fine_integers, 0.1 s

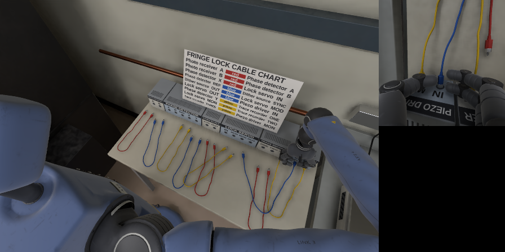R 681 -603 46, 0 -15 -99, -5 99 -15, 16, tips 0 -20 159, 15 18 160, -15 18 160. Base. Camera 135 -369 1001, 45 31 -84, 47 -88 -7
68123,-60336,4637,762,-31304,2422,1587,0,-2006,15876,1517,1817,16000,-1517,1845,15998,0,0,0

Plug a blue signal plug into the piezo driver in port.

66778,-58803,7246,772,-31208,2387,1755,0,-1992,15899,1517,1826,16047,-1517,2050,15971,-19,3,-2
